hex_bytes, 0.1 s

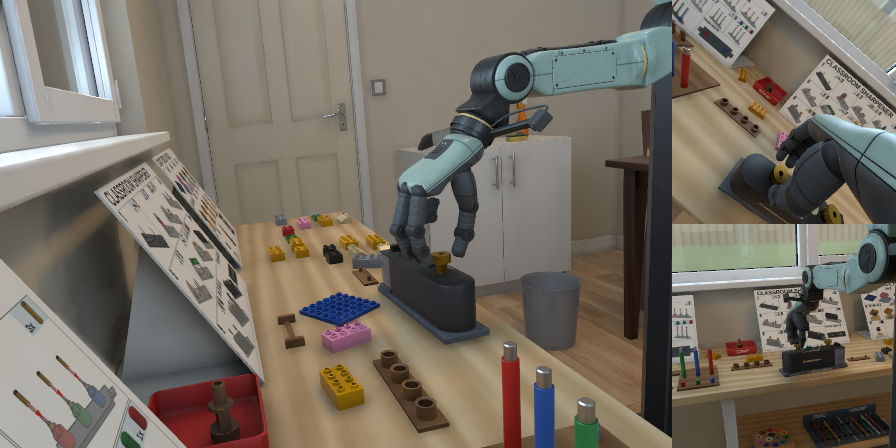R 132 209 731, 0 100 0, -95 0 -31, 38, tips 19 28 148, 31 85 150, 8 85 150, -13 48 79. Base. Camera 325, -2 21 98, 100 9 0

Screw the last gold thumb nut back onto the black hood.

8018058007FD7FC6E6AC6800800800800800800800800800800800800800800800
